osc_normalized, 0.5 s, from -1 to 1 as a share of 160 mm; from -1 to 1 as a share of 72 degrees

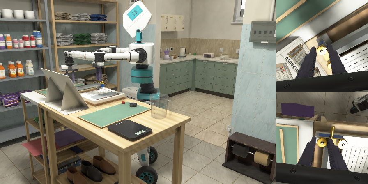R 436 29 104, 0 1 -100, -73 69 1, 31. L 623 244 104, 0 0 -100, -90 -44 -1, 31. Base. Camera -92 2108 572, 8 -96 -26, -100 -8 1

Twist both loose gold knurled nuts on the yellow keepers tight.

[-0.002, 0.003, 0.000, 0.001, 0.001, -0.150, 0.73, 0.003, -0.002, -0.005, 0.000, 0.003, -0.163, 0.73, 0.000, 0.000, 0.000]
